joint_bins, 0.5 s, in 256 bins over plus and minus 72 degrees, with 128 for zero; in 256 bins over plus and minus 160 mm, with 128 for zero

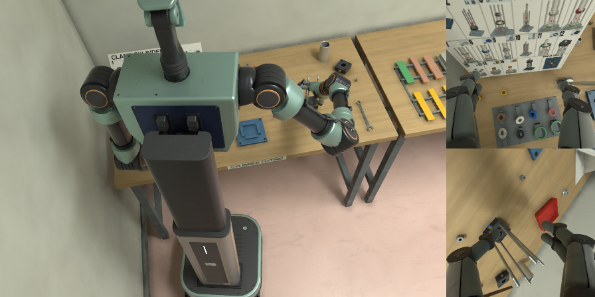R joints -9 44 86 78 -54 -75, 471 -401 987, 45 42 -79, 38 71 59, 69, tips 0 -43 145, 12 42 146, -12 42 146. L joints -12 0 131 0 -90 90, 438 237 1093, 48 0 -88, 0 -100 0, 126, tips 0 75 145, 12 -74 147, -12 -74 147. Torso joints 943. Base. Camera -661 -239 2317, 54 11 -84, 7 -99 -9

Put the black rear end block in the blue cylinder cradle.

127 122 129 104 132 106 149 128 126 128 128 130 128 128 129 128 128 128 128 128 128 128 255 128 128 128 128 128 128 128 128 128 128 128 128 128
